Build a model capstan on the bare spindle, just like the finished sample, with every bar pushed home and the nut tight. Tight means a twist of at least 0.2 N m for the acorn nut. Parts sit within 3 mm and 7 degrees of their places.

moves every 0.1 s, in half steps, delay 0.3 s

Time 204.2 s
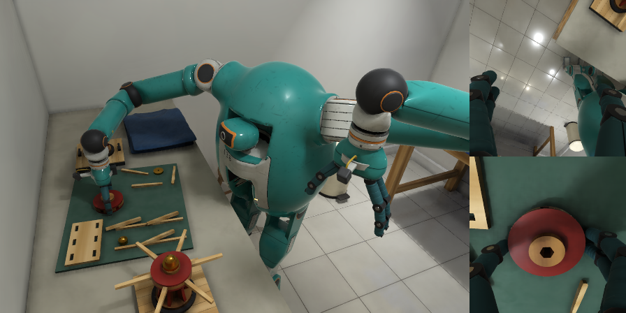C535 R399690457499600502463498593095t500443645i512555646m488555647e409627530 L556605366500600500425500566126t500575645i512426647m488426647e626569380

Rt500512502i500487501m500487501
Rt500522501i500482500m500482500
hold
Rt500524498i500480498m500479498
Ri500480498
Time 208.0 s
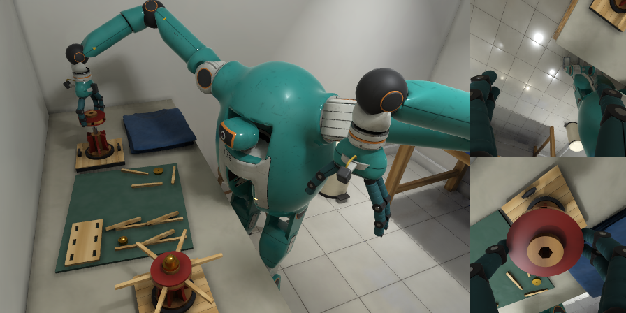C535 R368650530500600502519498598090t500443646i512549647m488550647e430562560 L556605366500600500425500566126t500575645i512426647m488426647e626569380

R500520500
R500514500
R500512500
R500508500
hold
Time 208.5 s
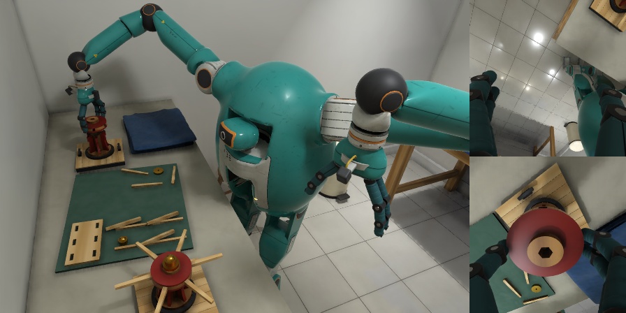C535 R368657530500600503519497598090t500443646i512549647m488550647e428566560 L556605366500600500425500566126t500575645i512426647m488426647e626569380

hold
hold
R499518503
R499534503498498501500
R499532503
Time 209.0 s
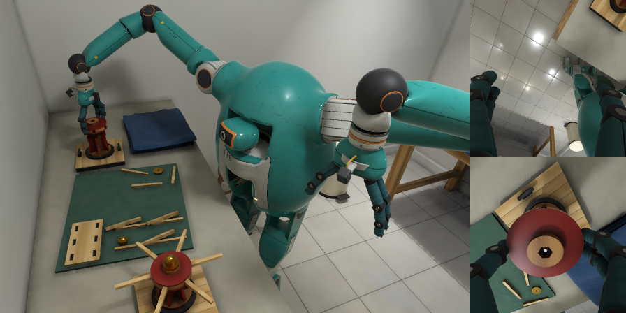C535 R368658530500600503519498598090t500443646i512549647m488550647e427567561 L556605366500600500425500566126t500575645i512426647m488426647e626569380

R501520502500502500500
R500510500
R498504501
hold
hold
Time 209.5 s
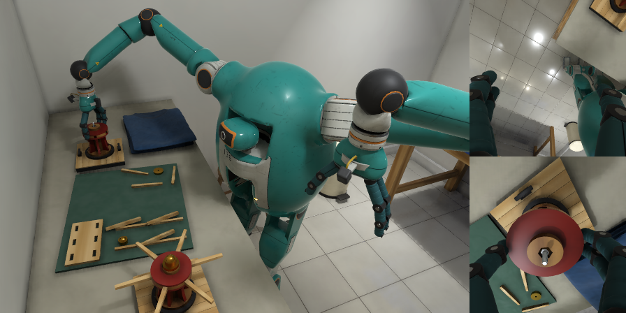C535 R368664530500600502519498598090t500443646i512549647m488550647e426570561 L556605366500600500425500566126t500575645i512426647m488426647e626569380

Rt500506501i500496500m500496500
Rt500499500i500499500m500499500
Rt500498500i500502500m500501500
Rt500497500i500503500m500503500
R500502500t500497500i500504500m500504500
Rt500494500i500510500m500509500
Rt500497500i500509500m500509500
Rt500499500
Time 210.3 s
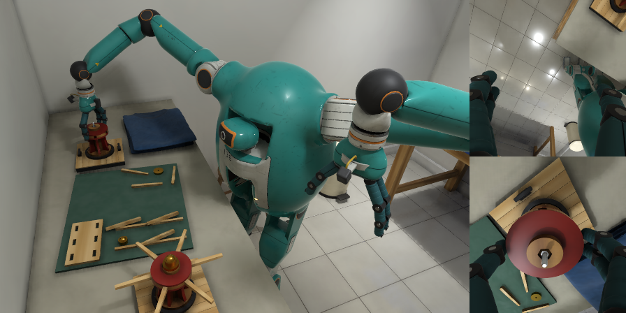C535 R368664530499600502519498598095t500439645i512551647m488552647e425570561 L556605366500600500425500566126t500575645i512426647m488426647e626569380

Rt500502500
Rt500502500
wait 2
R500488500
R500468500
R500450500
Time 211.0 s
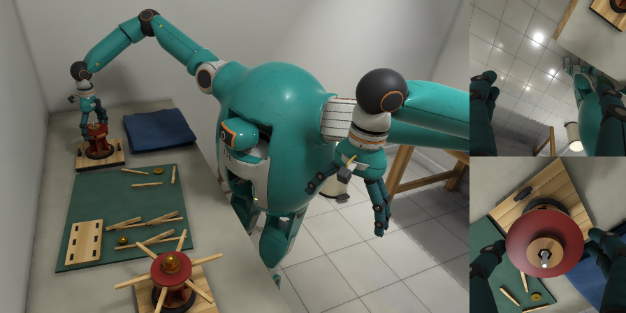C535 R368665530500600502519498598106t500438645i512560647m488561647e425570561 L556605366500600500425500566126t500575645i512426647m488426647e626569380

R500442500
R500452500
R500478500
R500496500
hold
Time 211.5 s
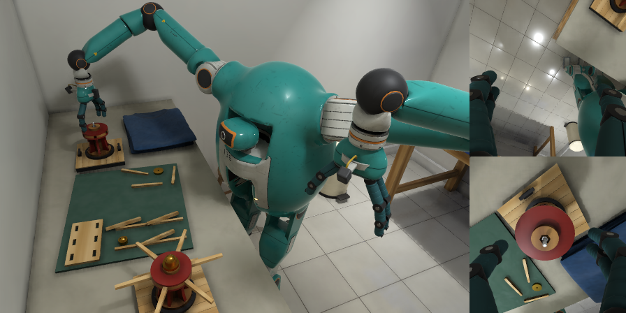C535 R368653530499600502519498598106t500438645i512560647m488561647e428565560 L556605366500600500425500566126t500575645i512426647m488426647e626569380

hold
R512472475497494499500t500509500i500492500m500492500
R526448445495486498500t500512500i500488500m500488500
R538458419491480499500t500511500
R549486401489478498500t500507500i500488500m500489500
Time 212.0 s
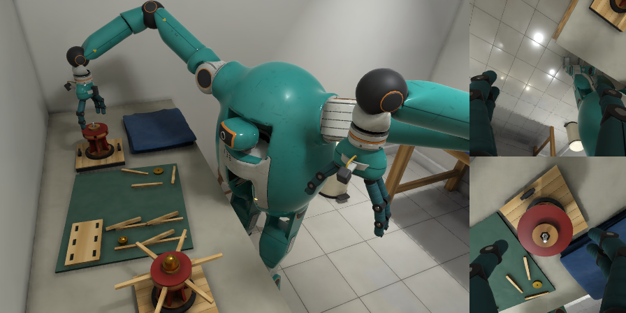C535 R368651530500600502519498598106t500438645i512560647m488561647e429563560 L556605366500600500425500566126t500575645i512426647m488426647e626569380

R551500394489478498500t500504500i500488500m500488500
R549502395487476498500t500504500i500488500m500488500
R549500395485476499500t500506500i500488500m500488500
R551500394487476498500t500508500i500488500m500488500
R551500396487476498500t500509500i500488500m500488500e451592491
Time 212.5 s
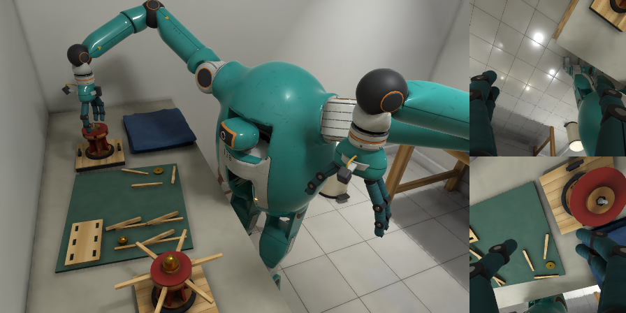C535 R380645505502600493500507600075t500451646i512543647m488544647e429562560 L556605366500600500425500566126t500575645i512426647m488426647e626569380

R549500395485476499500t500509500i500488500m500488500
R549500395485478501500t500512500i500488500m500488500
R551500394485478501500t500512500i500495500m500489500
R551502394485476501500t500512500i500494500m500494500
R549506395486476503500t500512500i500496500m500496500
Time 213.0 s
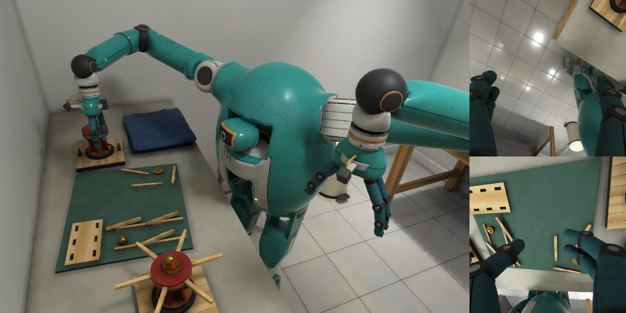C535 R394644475506598481477520595048t500462646i512526647m488527647e418583558 L556605366500600500425500566126t500575645i512426647m488426647e626569380

R549518397486478503500t500502499i500497499m500497499
R547534402486480503500t500508498i500491498m500492498
R541558414486482503500t500503500i500499500m500499500
R533580430488486502500t500509498i500494498m500495498
R524600452492490503500t500500501i500503501m500503501
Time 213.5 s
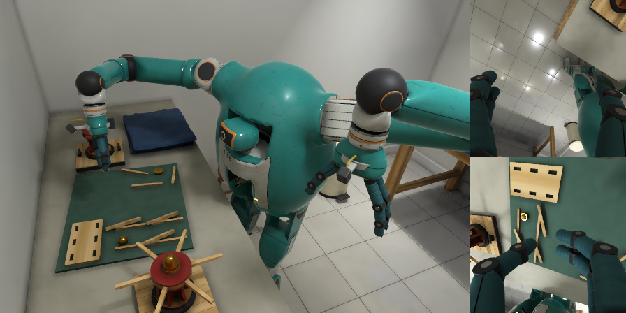C535 R408647446509595470457531585025t500476645i512518646m488518647e407605539 L556605366500600500425500566126t500575645i512426647m488426647e626569380

R514610472494494502500t500501501
R506616487
R501610497
R500568500m500501500
R498522501
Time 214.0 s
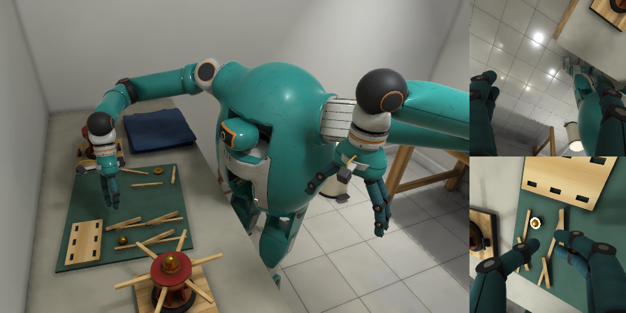C535 R415672431511593465447536577019t500481645i512517646m488516646e407622527 L556605366500600500425500566126t500575645i512426647m488426647e626569380

R499502503
hold
R500500500
hold
R500512500
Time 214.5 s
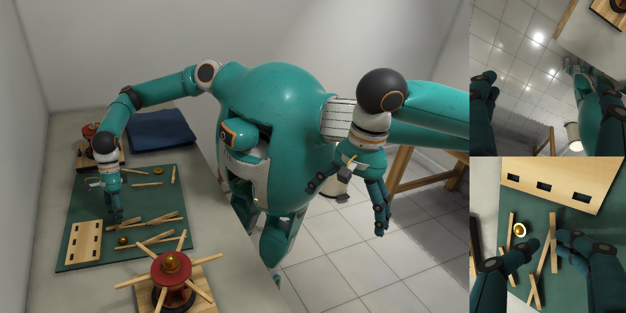C535 R415684431511593464447536577019t500481646i512517647m488517647e410629527 L556605366500600500425500566126t500575645i512426647m488426647e626569380

R500532500500498500500
R500536500
R500518500
hold
hold
Rt500505500i500495500m500496501
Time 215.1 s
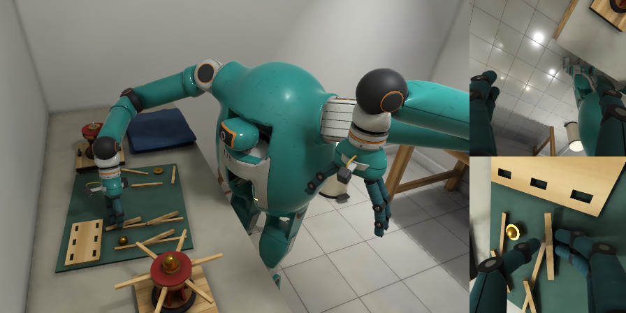C535 R415690431511593464447536576019t500481646i512517647m488517647e410632527 L556605366500600500425500566126t500575645i512426647m488426647e626569380

hold
Rt500506500i500495500
Rt500506500i500495500m500495500
Rt500505500i500495500m500495500
Rt500506500i500495500m500494500
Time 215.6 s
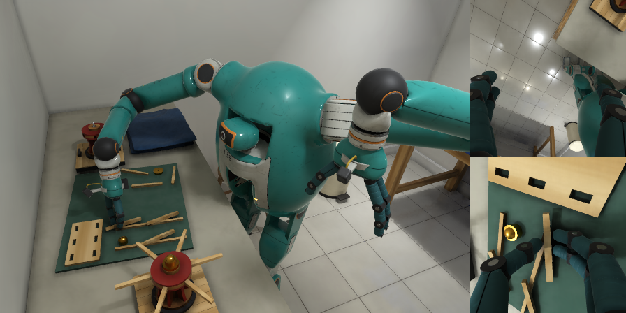C535 R415690431511593464447536577011t500485646i512514647m488513647e411632527 L556605366500600500425500566126t500575645i512426647m488426647e626569380

Rt500505498i500497499m500497499
Rt500512494i500491496m500491496
Rt500520489i500485492m500485492
Rt500521488i500483491m500483491
Rt500521489i500483492m500482492
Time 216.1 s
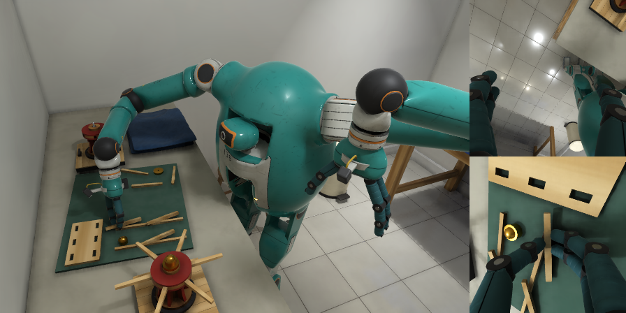C535 R415690431511593464447536576005t500489646i512511647m488511648e411632527 L556605367500600500425500566126t500575645i512426647m488426647e626569380

R500494500
R500482500
R499454503500502500500
R498418507502506499500
R494398521503514497500
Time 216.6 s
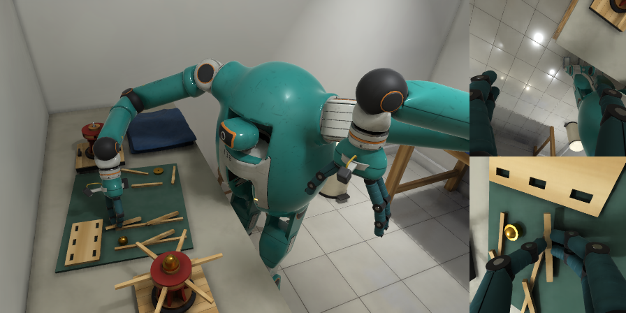C535 R416689431511593464447536577003t500490645i512510646m488510647e410632527 L556605366500600500425500566126t500575645i512426647m488426647e626569380

R493400541506524492500
R490414563509538484500
R483434582513550481500
R480456596514560480500
R478474604516566478500
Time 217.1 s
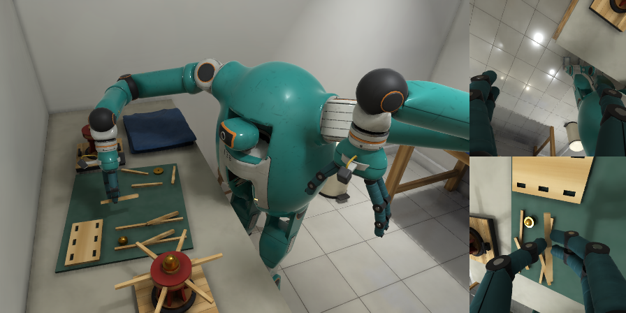C535 R414666438510593465460536585003t500490645i512510646m488510647e407620531 L556605366500600500425500566126t500575645i512426647m488426647e626569380

R479488606516568478500
R480496608516570480500
R479500606515568482500
R480502598516564484500
R482500595516564484500e562342490
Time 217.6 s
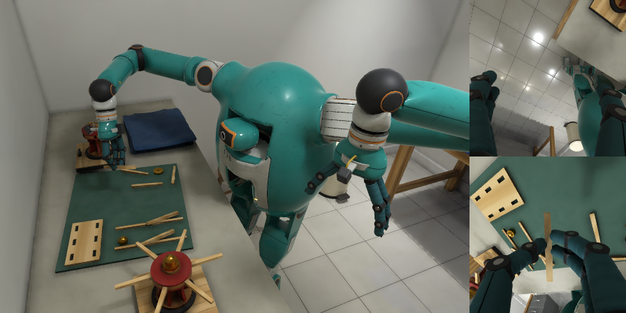C535 R408657466509596473523525594003t500490645i512510646m488510647e413600553 L556605366500600500425500566126t500575645i512426647m488426647e626569380

R477498601514566487500e562372483
R473498608513570487500
R477500611514572487500
R478500609515572489500
R478500609516572490500
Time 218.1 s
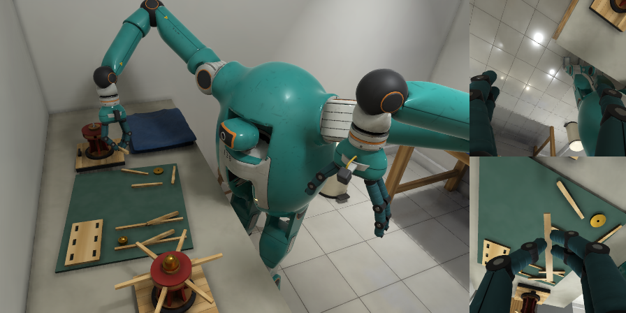C535 R402657494508598480578506562003t500490645i512510646m488510647e429561558 L556605366500600500425500566126t500575645i512426647m488426647e626570380

R478500609516572490500
R478500609515572493500
R478500609515572493500
R478502609515574495500t500520490m500481491
R478510603513570495500
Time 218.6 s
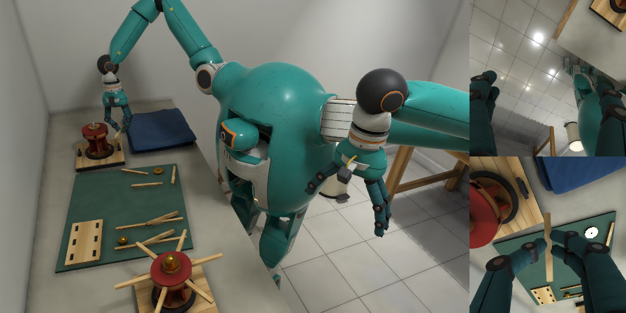C535 R396657525506599488600493497003t500490645i512510646m488510647e440548556 L556605366500600500425500566126t500575645i512426647m488426647e626570380

R482536584511556496500
R488550559508538499500
R495534529504520501500
hold
hold
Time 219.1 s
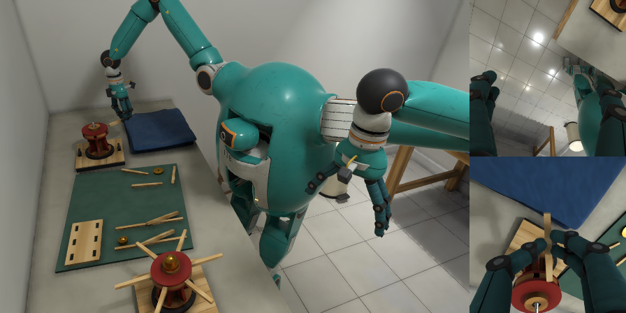C535 R390662551506600496579493439003t500490645i512510646m488510647e438548555 L556605366500600500425500566126t500575645i512426647m488426647e626570380

R500498500
R497498499
R490496495499498503500
R485492493499496503500
R485494488
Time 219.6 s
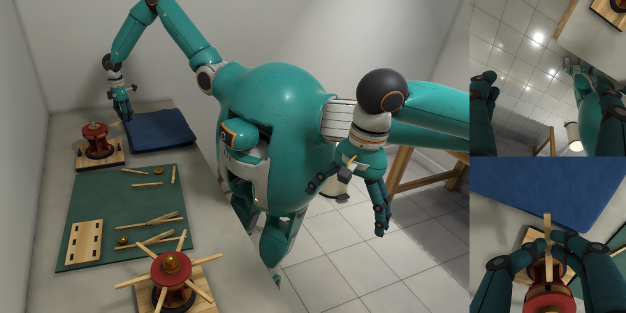C535 R390665554505600497576494435003t500490645i512510646m488510647e436550555 L556605366500600500425500566126t500575645i512426647m488426647e626570380

R489500487
hold
hold
hold
R494500494
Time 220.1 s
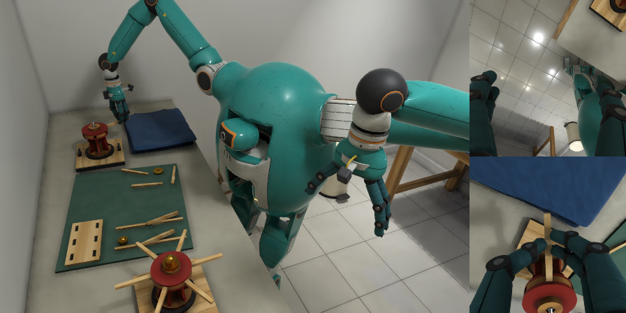C535 R387664551504600496577494436003t500490645i512510646m488510647e436551555 L556605366500600500425500566126t500575645i512426647m488426647e626570380

R487500486
R486500484
R487500486
R486500484
R487500486
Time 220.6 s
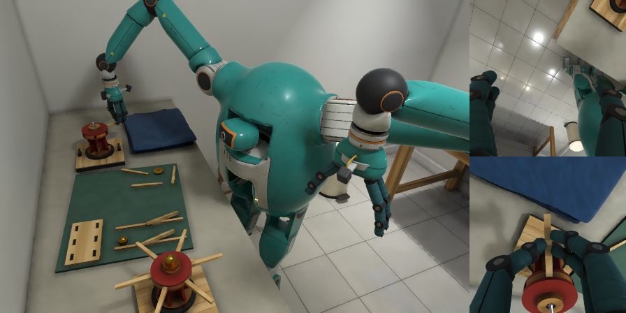C535 R385664549504600496577494436003t500490645i512510646m488510647e435552555 L556605366500600500425500566126t500575645i512426647m488426647e626570380

R493500492
R497500497
hold
hold
Rt500515493i500487495m500485493
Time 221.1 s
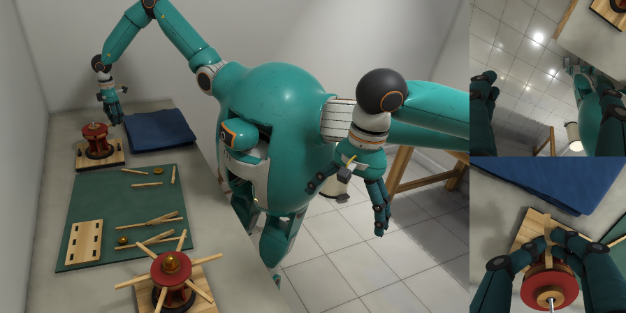C535 R382664546505600496577494436003t500490645i512510646m488510647e433553554 L556605367500600500425500566126t500575645i512426647m488426647e626570380

Rt500505498i500496499m500495498
Rt500499500i500501500m500501500
Rt500498500i500502500m500502500
Rt500497500i500503500m500503500
Rt500496500i500504500m500504500
Rt500493500i500506500m500506500
Rt500495500i500504500
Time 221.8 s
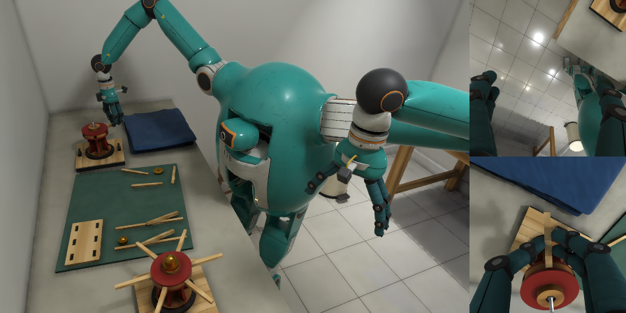C535 R382664546504600496577494436008t500488646i512512647m488512647e433553554 L556605366500600500425500566126t500575645i512426647m488426647e626570380

Rm500503500
hold
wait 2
R509466476496482501500
R519434449494462500500
R529444423492446503500
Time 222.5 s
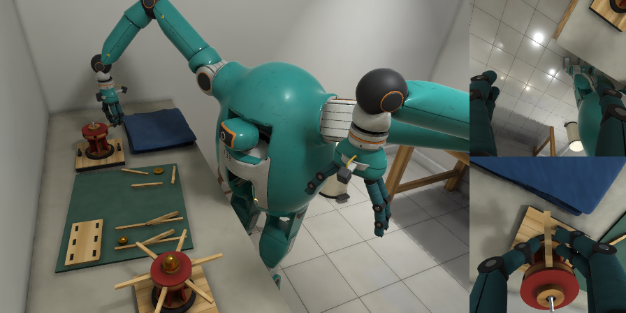C535 R382664546504600496577494436019t500481646i512518647m488518647e433553554 L556605366500600500425500566126t500575645i512426647m488426647e626570380

R537472403489432504500
R538488394489426504500
R540494394487424505500
R542498395485424507500e491520516
R544500394485424507500
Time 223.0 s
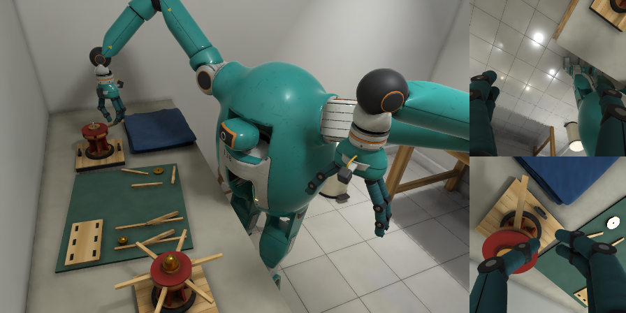C535 R388653530505600492596493471019t500481646i512518647m488518647e439547553 L556605366500600500425500566126t500575645i512426647m488426647e626570380

R549500395486424509500
R552500398485426511500
R555500401485426511500
R558502404485428511500
R552502417487436511500
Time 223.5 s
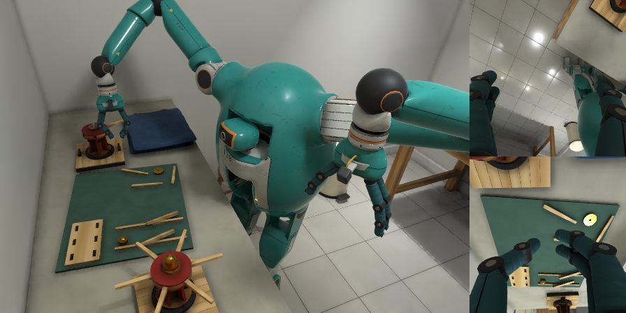C535 R400652500507599484590501543019t500481646i512518647m488518647e435552556 L556605366500600500425500566126t500575645i512426647m488426647e626570380

R546500431489446510500
R545498434487448511500e440656510
R555498424486440513500e443650475
R568502414485430518500e444638435
R575510411484428520500e452622415
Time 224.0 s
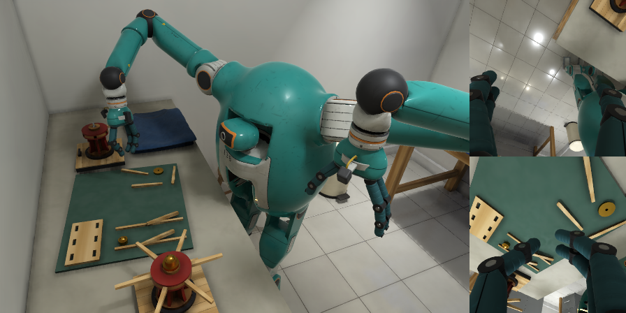C535 R415653476509597478546516587019t500481646i512518647m488518647e422575560 L556605366500600500425500566126t500575645i512426647m488426647e626570380

R575516415484430520500
R574534424485434518500
R567554431485440518500
R553578446488454515500
R540594461491466511500
